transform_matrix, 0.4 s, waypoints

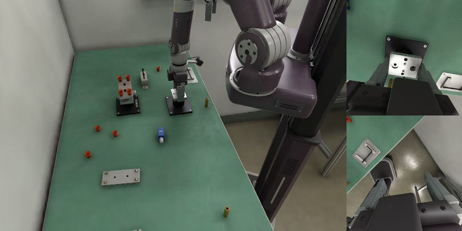R 322 -434 1066, 0 0 -100, 0 -100 0, 94. L 341 -1 890, 0 0 -100, 51 -86 0, 67. Base. Camera 74 808 1554, 25 -69 -68, -94 -34 -1
right matrix: 1.000 0.000 -0.002 0.322 0.000 -1.000 0.002 -0.434 -0.002 -0.002 -1.000 1.066; gripper: 0.094
left matrix: 0.862 0.508 -0.004 0.341 0.508 -0.862 0.000 -0.001 -0.003 -0.001 -1.000 0.890; gripper: 0.067
base: 0.000 0.000 0.000

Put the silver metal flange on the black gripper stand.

right matrix: 1.000 0.000 -0.001 0.322 0.000 -1.000 0.000 -0.434 -0.001 0.000 -1.000 1.066
left matrix: 0.866 0.499 -0.002 0.341 0.499 -0.866 -0.001 -0.001 -0.003 0.000 -1.000 0.883; gripper: 0.057
base: 0.001 0.000 -0.001
